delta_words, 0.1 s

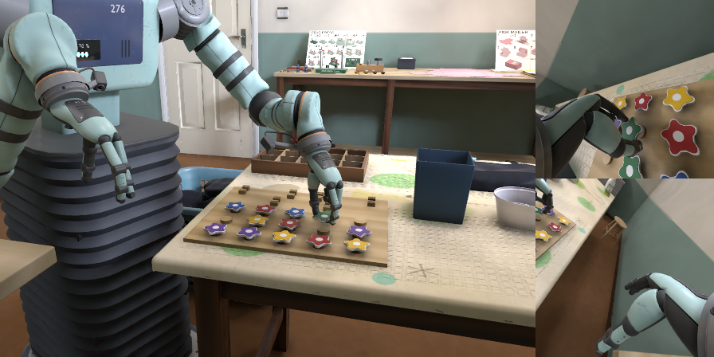R -219 193 544, 0 100 0, 77 0 -64, 81, tips 13 -10 103, 18 89 104, 3 89 105. L 104 321 730, 0 100 0, -52 0 85, 22, tips 13 -16 104, 13 -63 105, 5 -37 55. Base. Camera 364, 0 32 95, 100 0 0

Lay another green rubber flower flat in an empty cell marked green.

R right 0 tipaway 0 L right 6 up 13 away 19 tipaway 0 close 15t501494499i500507499m500500500 B500500500
